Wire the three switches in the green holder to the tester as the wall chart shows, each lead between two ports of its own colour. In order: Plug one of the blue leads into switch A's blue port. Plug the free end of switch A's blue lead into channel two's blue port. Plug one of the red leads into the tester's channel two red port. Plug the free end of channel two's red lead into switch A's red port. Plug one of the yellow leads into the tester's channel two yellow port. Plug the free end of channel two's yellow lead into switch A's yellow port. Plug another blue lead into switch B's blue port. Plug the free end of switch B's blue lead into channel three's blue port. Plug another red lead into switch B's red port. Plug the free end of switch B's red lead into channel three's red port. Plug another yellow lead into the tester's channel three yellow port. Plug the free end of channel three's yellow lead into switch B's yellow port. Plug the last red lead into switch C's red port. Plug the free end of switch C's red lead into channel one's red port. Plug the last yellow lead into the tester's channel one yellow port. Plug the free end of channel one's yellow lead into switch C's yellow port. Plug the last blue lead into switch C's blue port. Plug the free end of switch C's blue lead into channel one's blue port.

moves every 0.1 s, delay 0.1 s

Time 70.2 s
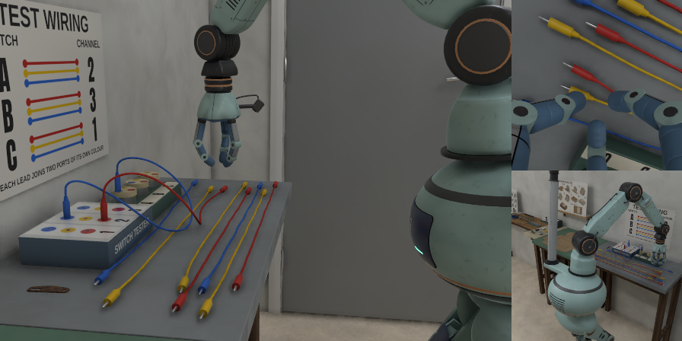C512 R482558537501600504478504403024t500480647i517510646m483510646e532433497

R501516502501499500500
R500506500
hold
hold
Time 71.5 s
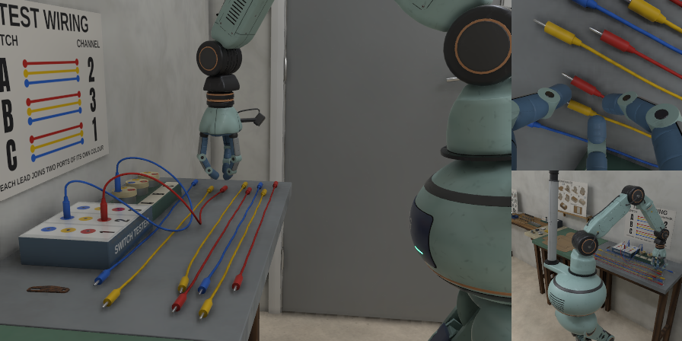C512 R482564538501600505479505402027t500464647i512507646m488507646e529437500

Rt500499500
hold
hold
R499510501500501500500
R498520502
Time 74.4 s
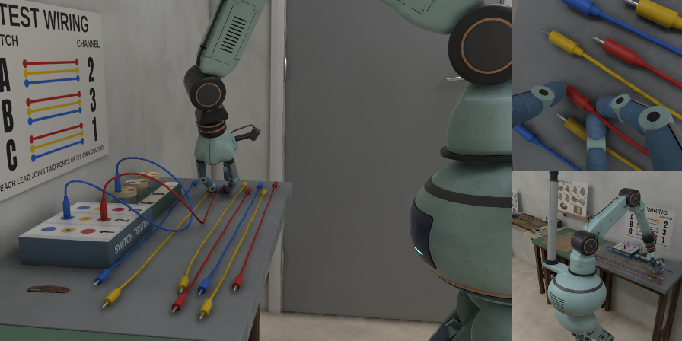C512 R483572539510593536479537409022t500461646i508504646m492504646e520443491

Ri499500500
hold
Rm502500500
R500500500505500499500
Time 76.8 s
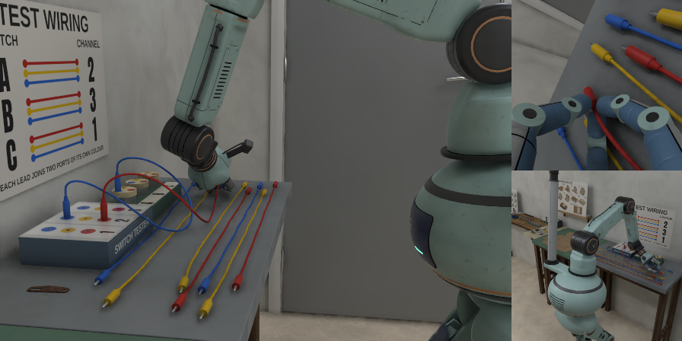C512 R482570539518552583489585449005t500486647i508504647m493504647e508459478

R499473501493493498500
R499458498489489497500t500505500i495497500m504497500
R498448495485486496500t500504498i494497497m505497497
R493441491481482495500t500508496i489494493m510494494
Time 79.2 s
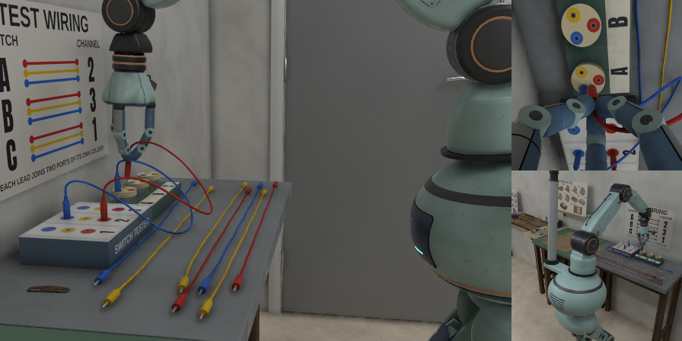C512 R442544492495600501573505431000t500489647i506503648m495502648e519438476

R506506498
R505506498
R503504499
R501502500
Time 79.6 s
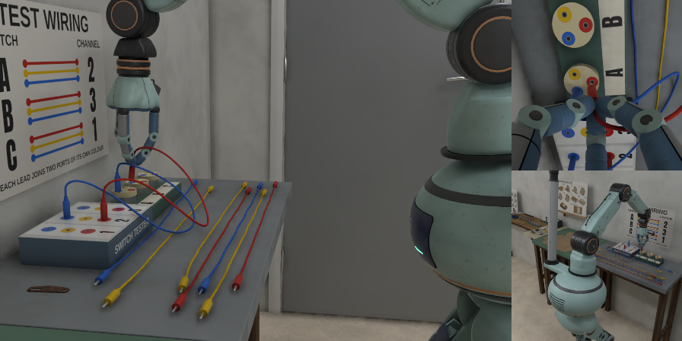C512 R444546492495600501573505431000t500489647i506503648m495502648e520438476

hold
hold
hold
R500501500
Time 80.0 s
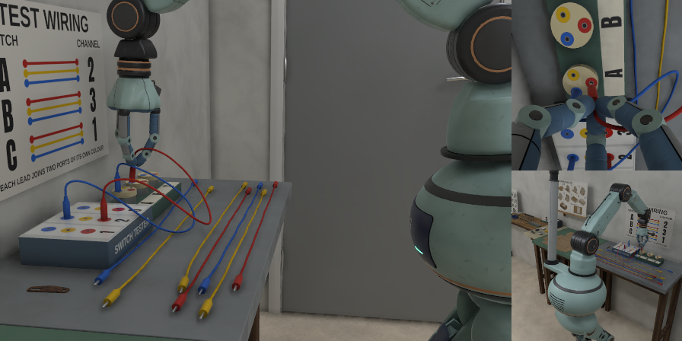C512 R444547492495600501573505431000t500489647i506503648m495502648e520438476

R500502500
R500502500
R499502499
R499502499
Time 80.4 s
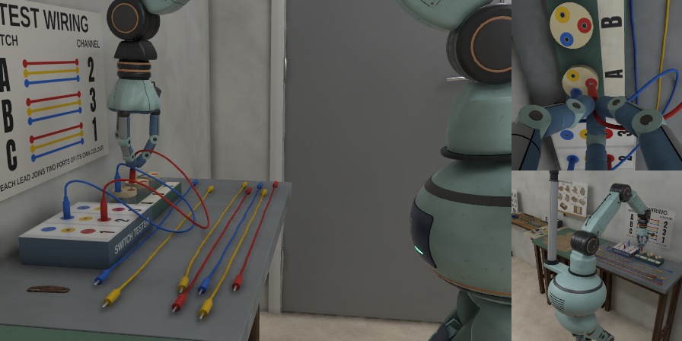C512 R444547492495600501573505431000t500489647i506503648m495502648e520438476

R500502500
R500502501
R500503501
R498503501
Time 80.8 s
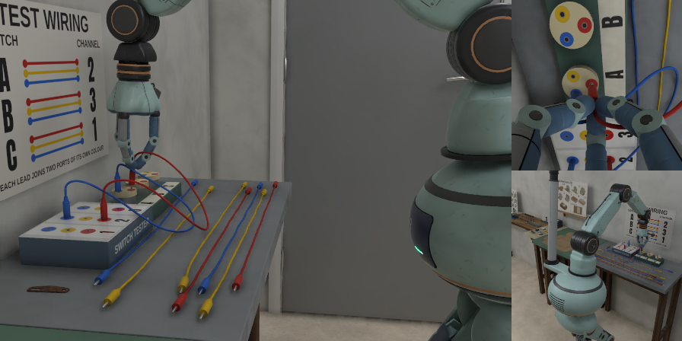C512 R444548492495600501573505431000t500489647i506503648m495502648e519439476

R497504501
R497506501
R498509500
R499511500
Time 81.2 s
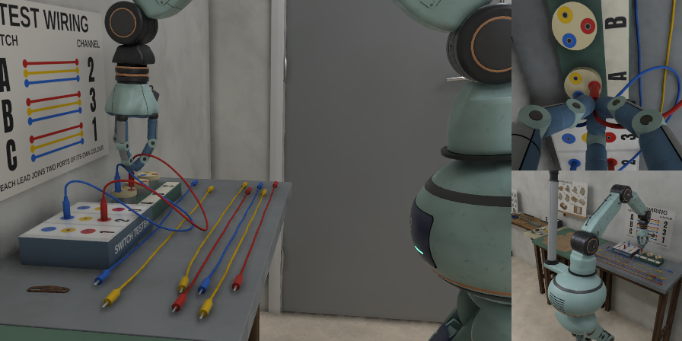C512 R443549492494600501573505431000t500489647i506503648m495502647e518440476

R500513501
R501512501
hold
R500508500
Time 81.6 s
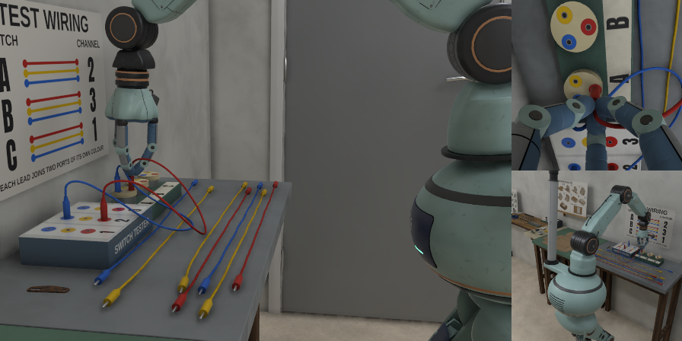C512 R443551492494600501573505431000t500489647i506503648m495502647e518441477

hold
R499501500500500500500
hold
hold
hold
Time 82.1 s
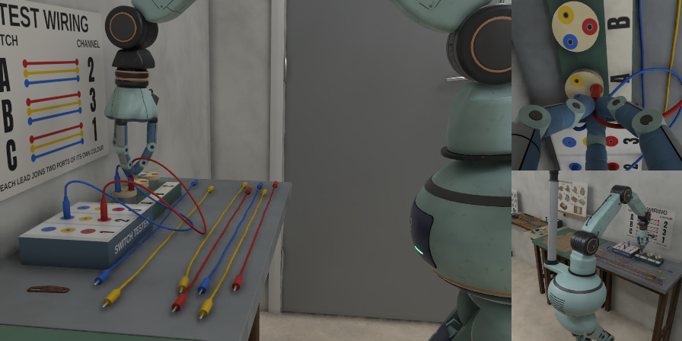C512 R443551492494600502573506431000t500489647i506503648m495502647e518441477

R500502500
R500500500
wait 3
R500502500m509496495
R500505500t500504498i495497496m504498497
R500509499t500497499i504503498m495504499
Rt500492499i511506498m488507499
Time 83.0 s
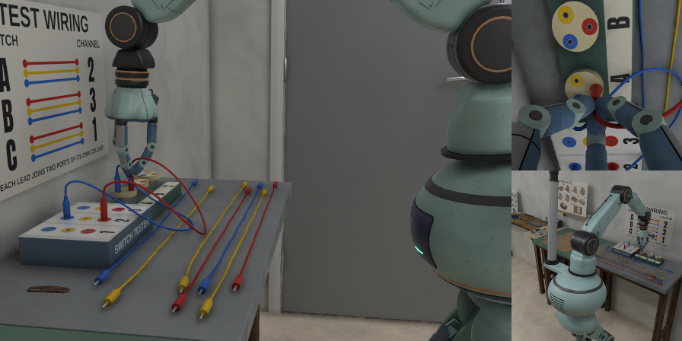C512 R443551492494600502573506431000t500489647i506503648m495502647e518441477

Rt500491500i512507499m487507500
R500503500t500492500m488507500
Rt500497501i504503501m491505501
Rm493504500
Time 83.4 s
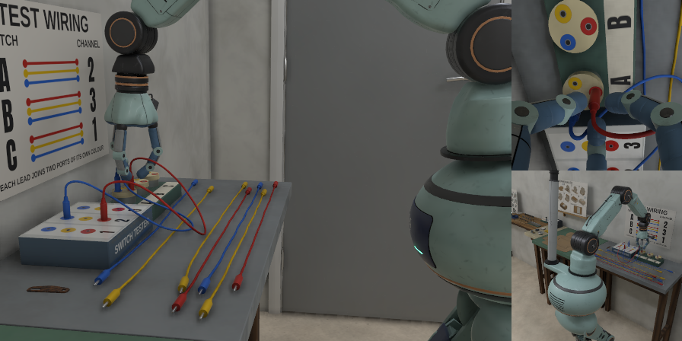C512 R443553492494600501573505431021t500480646i516509646m484509646e517442477

Rt500501500m496503501
R500499500
R500497500i500499500m499500501
R500492500m500499501
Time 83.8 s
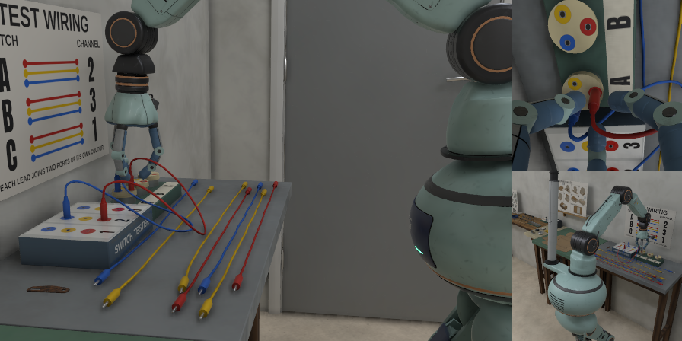C512 R443553492494600501573505431027t500480647i517511647m479513646e517442477

R500486500m501499501
R500474499500501499500m502498500
R500464496500504499500m503498500
R502456486499514500500
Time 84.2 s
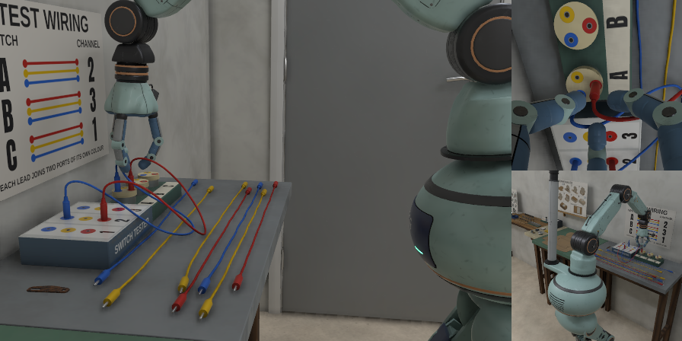C512 R443547492494600502572505431026t500480646i517510647m480512647e519439476

R504457474498524499500m502499500
R506468465498529499500
R507484461499531499500
R508494457498532498500
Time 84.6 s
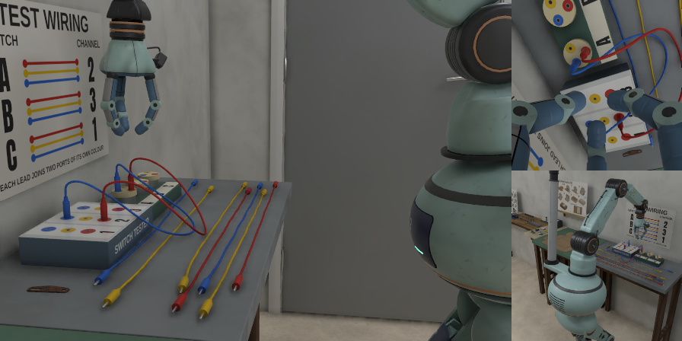C512 R444530482495600501548504412024t500480646i517510647m482510647e526430471

R507499455498533498500
R505502455498533499500
R505503453498533499500
R506504452498532499500
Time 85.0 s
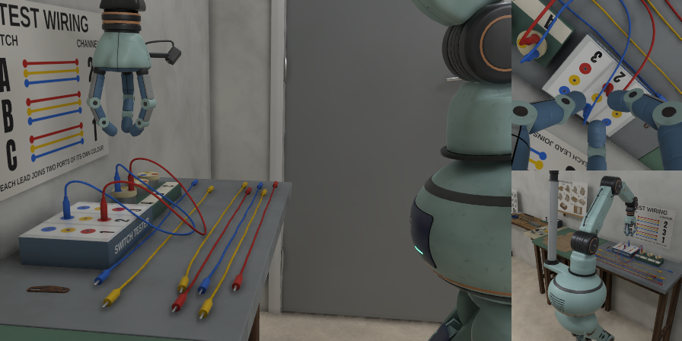C512 R448528463497600501501501400024t500480646i517510647m482510647e527428463

R508507451498532499500
R509511449498533499500
R510515446498533499500
R509519445498532499500
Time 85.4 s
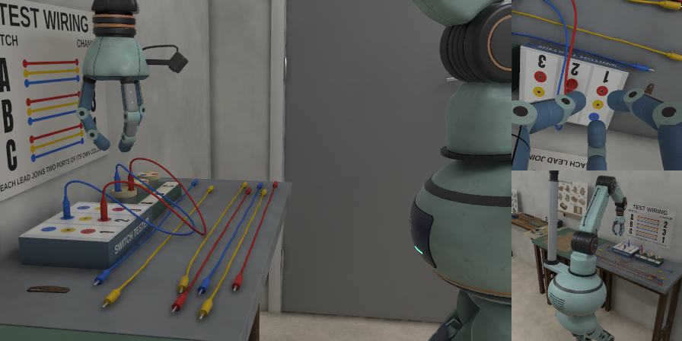C512 R451531442499600500454499411024t500480646i517510647m482510647e527428455

R509523447497532499500
R509535450497531499500
R509547456498527499500
R507551469499519499500
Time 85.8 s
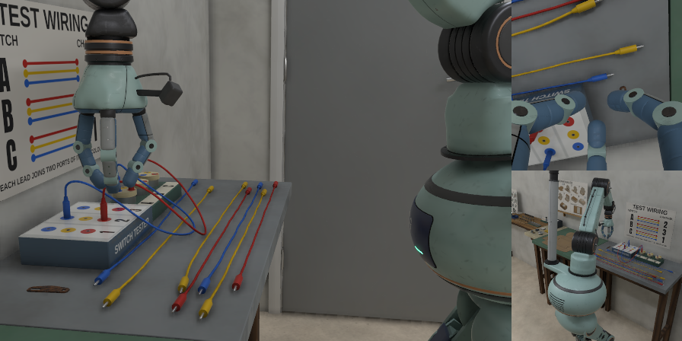C512 R455542419500600498419498442024t500480646i517510647m482510647e524433444

R505548481499512500500
R502537492499507500500
R500524498
R499511501
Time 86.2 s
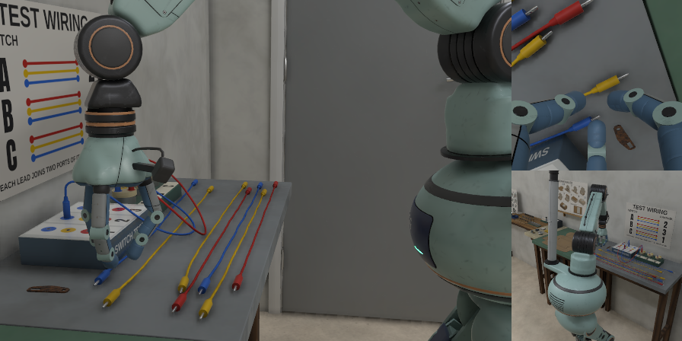C512 R457562409500600497408499460024t500480646i517510647m482510647e518444438

R500504501
hold
hold
Rt500506500i504503499m504497500
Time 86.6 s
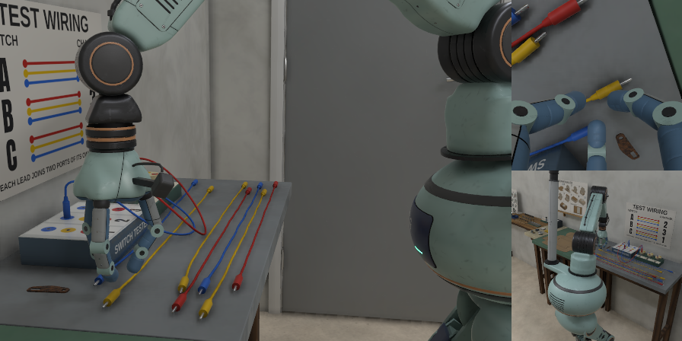C512 R457565409500600497408499460024t500480646i517510647m482510647e517445437

hold
Rm505497500
Ri505503500m504498499
Rt500501500i506503500
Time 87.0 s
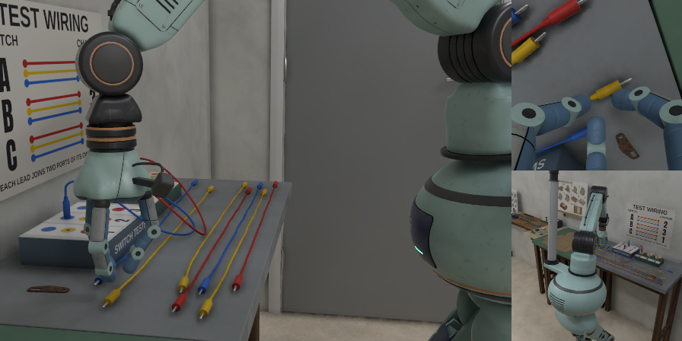C512 R457565409500600496408499460020t500486646i521512646m486507647e517445437

Ri506503500
Ri506504501
Ri507504501
Ri507504500
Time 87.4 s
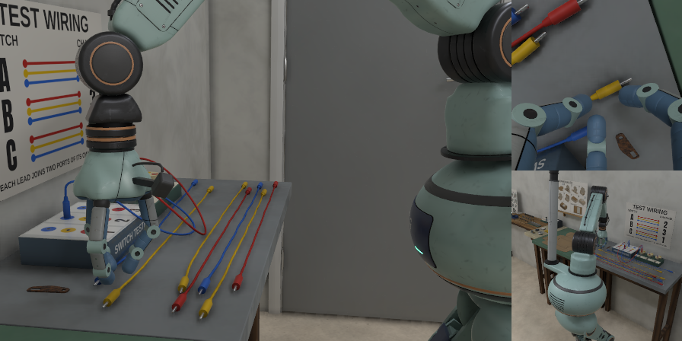C512 R457565409500600496408499460023t500486646i528516646m488507646e517445437

Ri505503500
Ri503502500
hold
R500501500
R498507501500502501500
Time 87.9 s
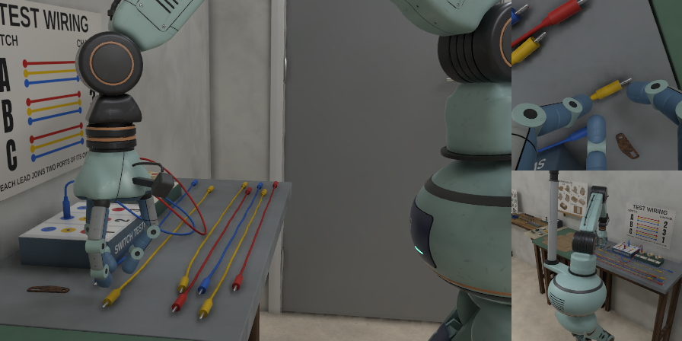C512 R457565409500600496408499460028t500486647i534519647m488507646e517445437

R496514502500503501500
R497516502
R499512501
R500507500
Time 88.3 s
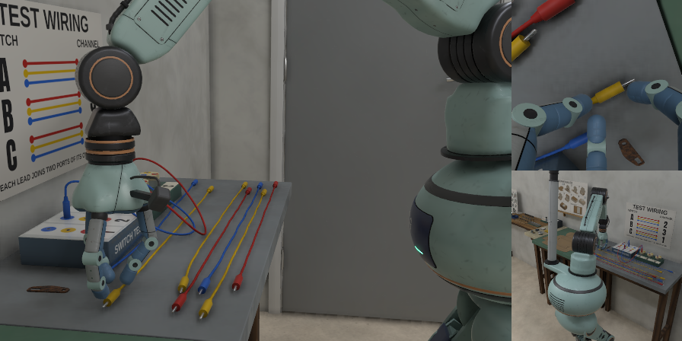C512 R456570410499600496407498463028t500486647i534520647m488507646e515448437

R500504500
R500502500
hold
R500501500
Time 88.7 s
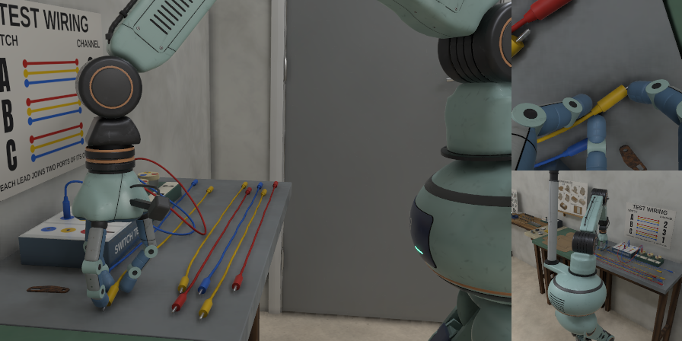C512 R456572410499600496407498463028t500486647i534520647m488507646e515450437

hold
hold
Rt500506500i500499500m504498500
hold
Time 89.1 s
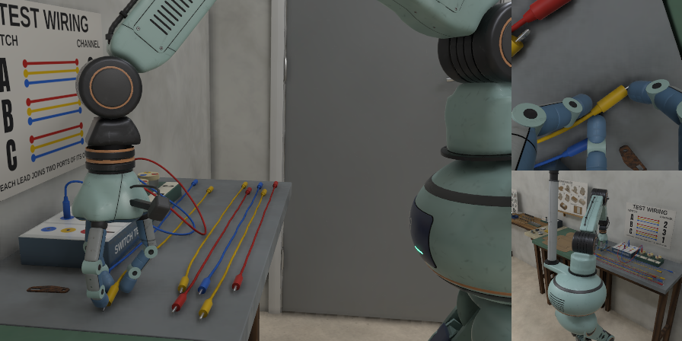C512 R456572410499600496407498463028t500487647i534520647m488507646e515450437

Rm504498500
Rt500503500
Rt500503499i499499500m504497499
Rt500504499m504497500
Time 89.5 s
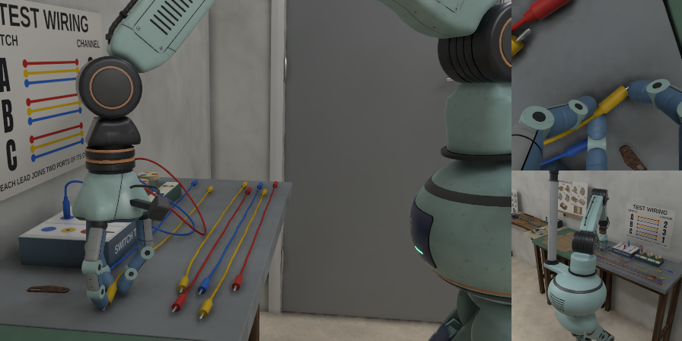C512 R456572410499600496407498463023t500491647i535520647m491505647e515450437

Rt500505498i498498501
Rt500505497i497498501m505496499
Rm506496496
Rt500503497i496497500m504496497
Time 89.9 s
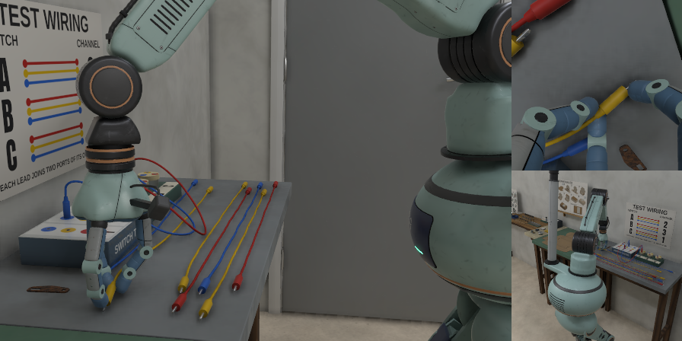C512 R456572410499600496407498463021t500494646i535520647m493505648e515450437

hold
hold
Rt500498502i500500499m499501500
R500501500498500500500i499500498
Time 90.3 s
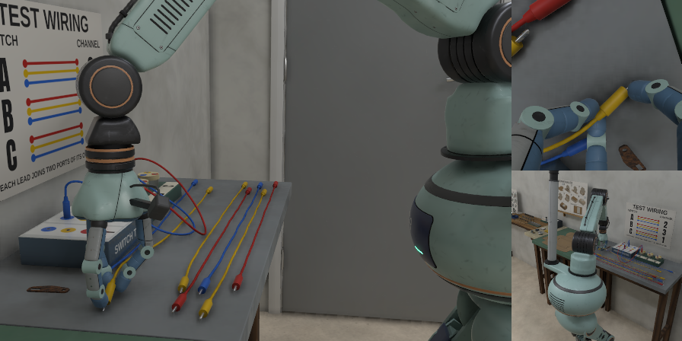C512 R456572409499600496407498463019t500494645i534520647m494503647e515449437

R501499500487500501500t500498502
R501497499475500503500i499499498m499501500
R500496500470500504500i500499500
R498496501468500505500i501500501
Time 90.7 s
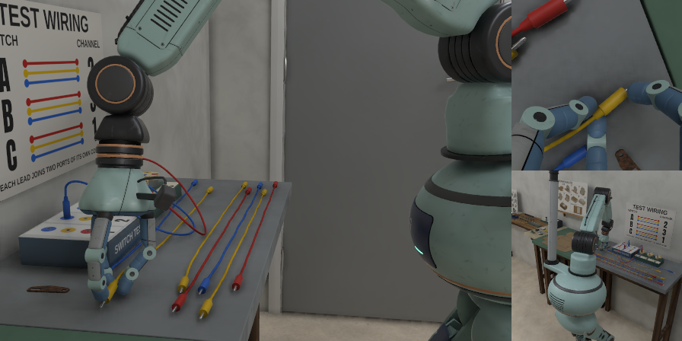C512 R457571408497596472407487465021t500491647i533519645m493504647e514447442

R498497500468500505500t500501499
R498498499467500505500m501500500
R498499500467500505500
R498500501467500505500
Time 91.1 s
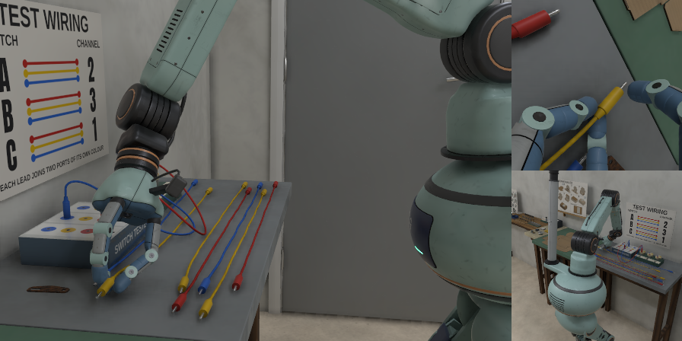C512 R456570407491573433409467476022t500492647i534520646m492505647e511450454

R498499501478500504500
hold
hold
hold
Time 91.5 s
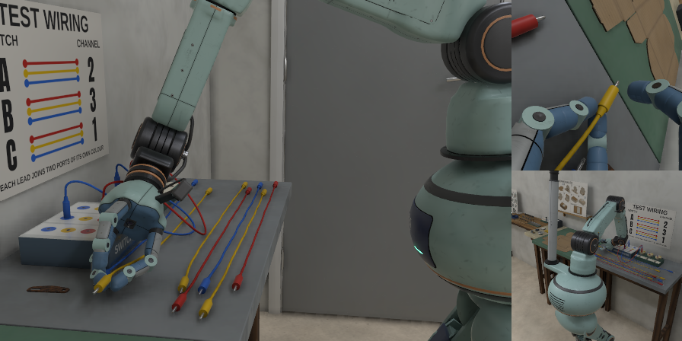C512 R456569407489554417411458485021t500492646i534520646m493505647e506460461

R500500500499501500500
hold
hold
Ri492495500
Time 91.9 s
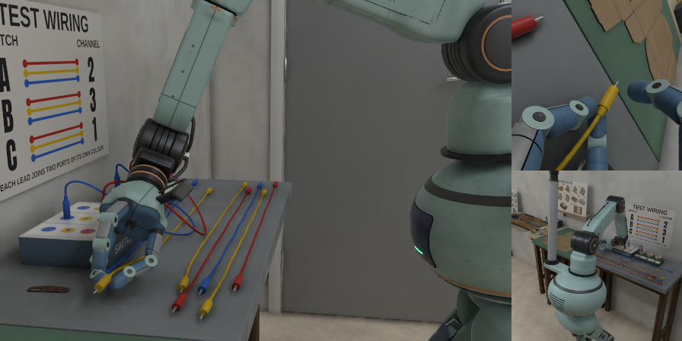C512 R456569407488553416410458486021t500492646i534520646m493505647e506460461

Ri493496502
Ri493496502
Ri493496502
Ri491495500
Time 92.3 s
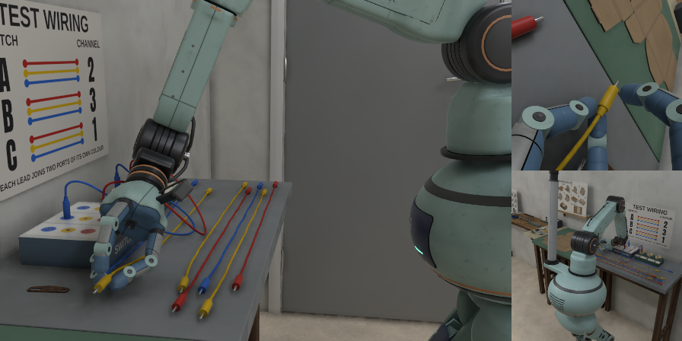C512 R456569407488553416410458486016t500492646i528516648m493505647e506460461

Ri490495499
Ri489494498
Ri491495498
hold
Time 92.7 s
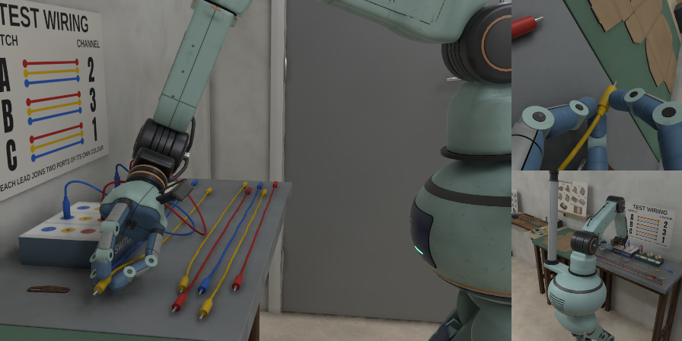C512 R456569407488553416410458486009t500492646i518511648m493505647e506460461

Ri491495498m501499499
Ri490494498m502498498
Rm503498497
Ri490494497m504498497
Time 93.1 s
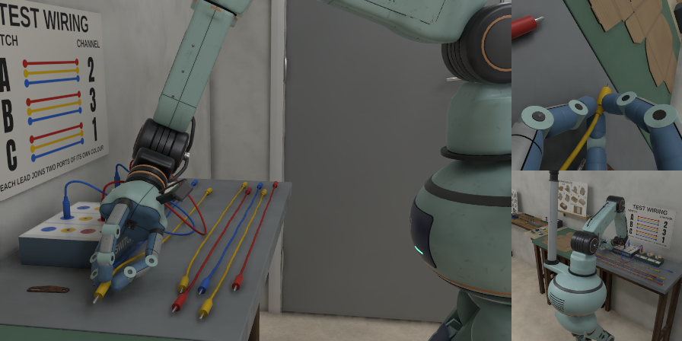C512 R456569407488553416410458486005t500491647i512507648m492504647e506460461

Rt500503499i492496495m505499497
Rt500504499i495498496m506499497
hold
hold
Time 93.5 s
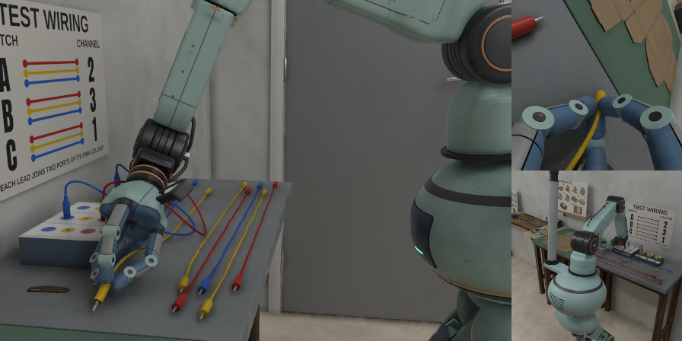C512 R456569407488553416410458486002t500491647i509505646m493504646e506460461

hold
hold
R499489501503500500500t500505497i497498498m503498498
R499476501506500500500t500507497i494496497m506497497
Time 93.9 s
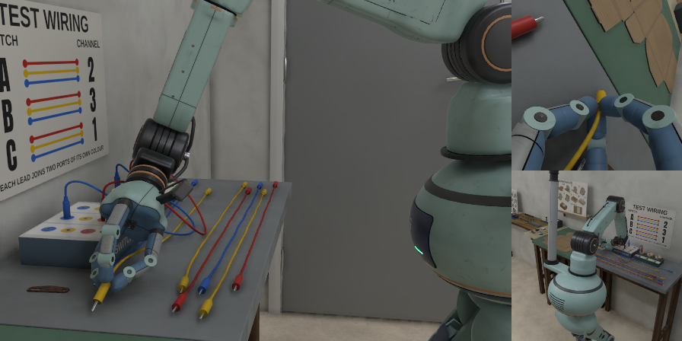C512 R456569407488554417410458486002t500492647i510506646m493504646e506460461

R500462502511500499500t500507496i493496496m507496496
R500453504515500498500t500508496i492495496m508496496
R496445508519500498500i491494495m509495495
R491441512523500497500t500509495i490493494m510495494
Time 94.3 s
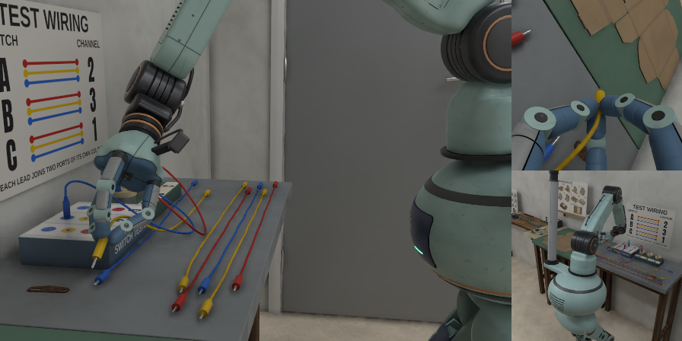C512 R455552409489568427410462479002t500493647i510506646m493504646e514444459

R486441520527500497500t500510495i488493494m511494494
R483447529528501497500t500511494i487492493m512494493
R477457542527501498500i486492492m513493492
R473470552526501498500t500512493i485491491m514493491
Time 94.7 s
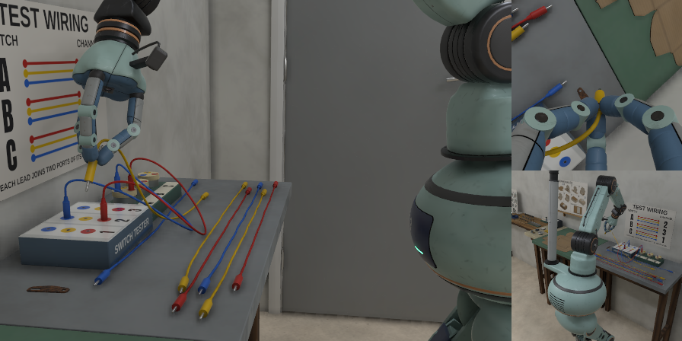C512 R450531417491588454409474469001t500493647i510506646m493503646e528428457

R473488558523501497500t500513493i484490490m515492490
R473502559521501498500
R475519554518501498500t500514492i483489489m516492489
R478532546515501498500
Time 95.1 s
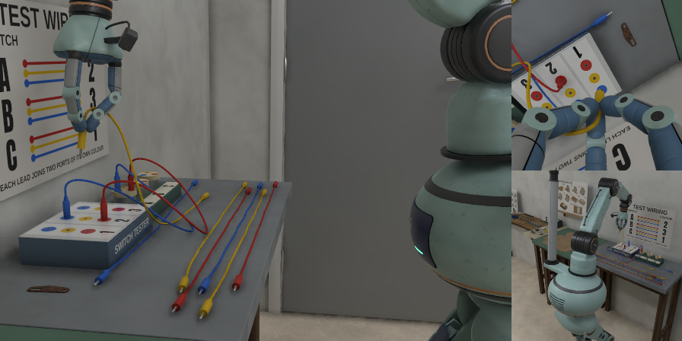C512 R438524445493599488408489463000t500494646i509506646m494503646e524431458

R485542531510500499500
R492543516506500500500
R498535506
R501524501
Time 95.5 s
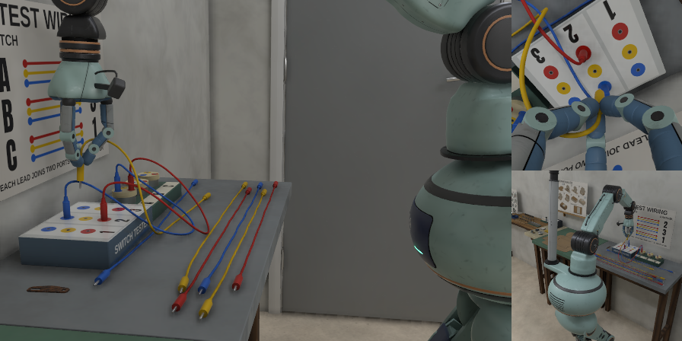C512 R433541456495600501407496463000t500494646i509506646m494503645e515442460

R501512500
R501504500
hold
hold
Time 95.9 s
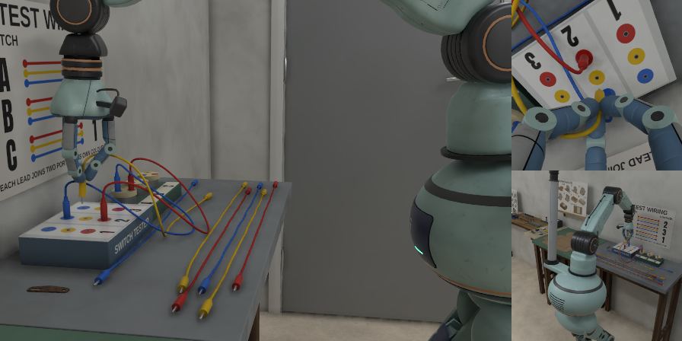C512 R433546456495600501407496463000t500494646i509506646m494503645e514445460

hold
R504506498
R507512497
R505512498
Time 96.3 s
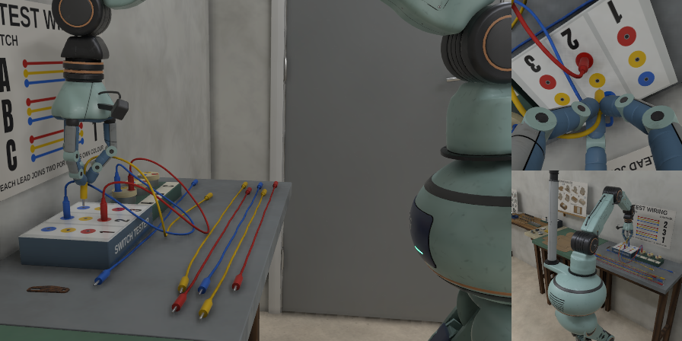C512 R434547456495600501407496463000t500494646i509506646m494503645e514444460

R502508500
R501504500
hold
hold
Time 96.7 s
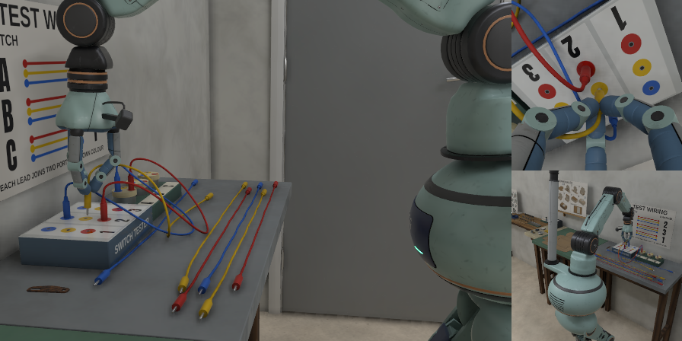C512 R435550456495600501407496463000t500494646i509506646m494503645e514445460

hold
R499502501
R498503501
R498503501
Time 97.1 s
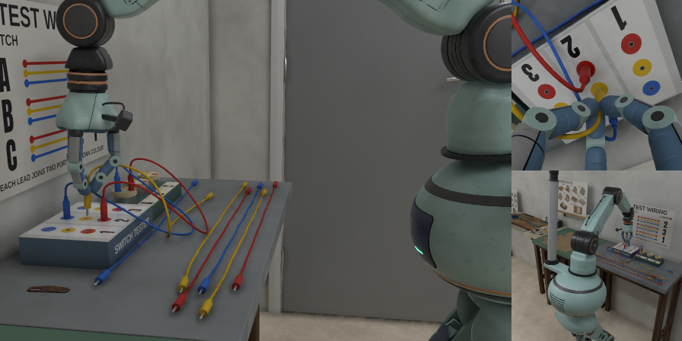C512 R435551456495600501407496463000t500494646i509506646m494503645e513445460

R498502501
R498502501
hold
R499502501
